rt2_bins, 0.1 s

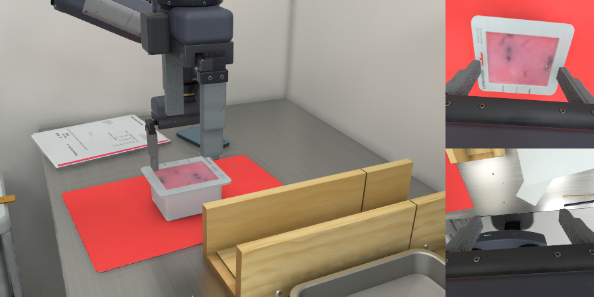R 428 -125 1197, 0 0 -100, 0 -100 0, 110. L 532 230 983, 0 0 -100, -100 -4 0, 110. Camera 273 -590 1385, 35 85 -41, 93 -37 1

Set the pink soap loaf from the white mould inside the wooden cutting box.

0 128 128 128 128 128 128 0 128 128 124 128 128 128 0
